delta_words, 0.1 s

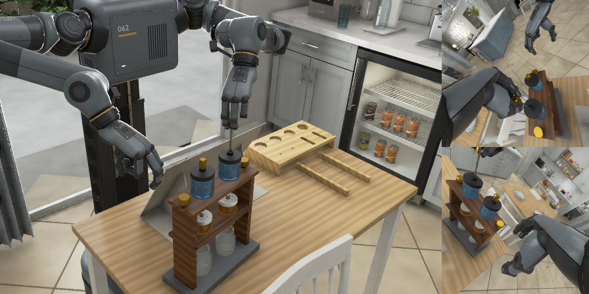R -167 566 822, 0 100 -1, 91 0 -40, 73, tips 17 2 123, 28 91 124, 6 92 124, -13 40 66. L 43 497 964, 1 100 2, 21 -2 98, 9, tips 16 -32 124, 25 -59 124, 6 -56 124, -14 -43 56. Base. Camera 937, 2 51 86, 100 -3 0

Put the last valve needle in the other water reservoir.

R right 0 close 1t499500500i500500500m500500500r500500500 L down 6 close 9t500486496i500506498m500511494r500500500 B500500500
